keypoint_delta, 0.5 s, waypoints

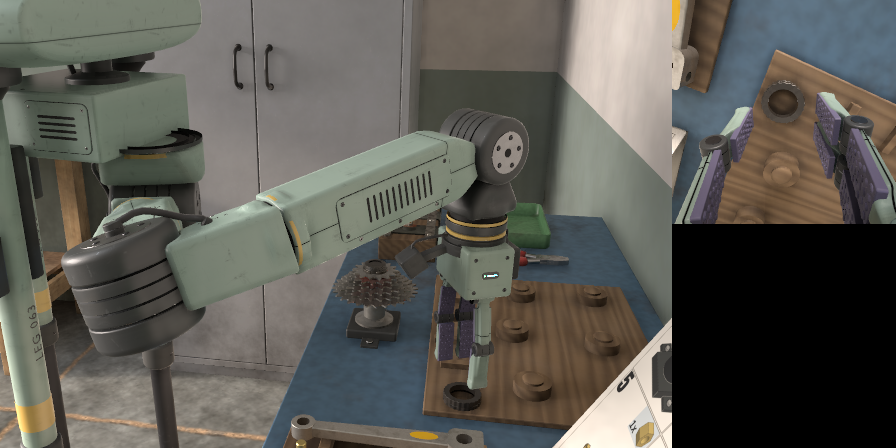R 147 404 677, 0 100 0, -23 0 97, 52. Base. Camera 459, 0 34 94, 100 0 0

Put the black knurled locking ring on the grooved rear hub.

R498534499502501499502501499 B500500500
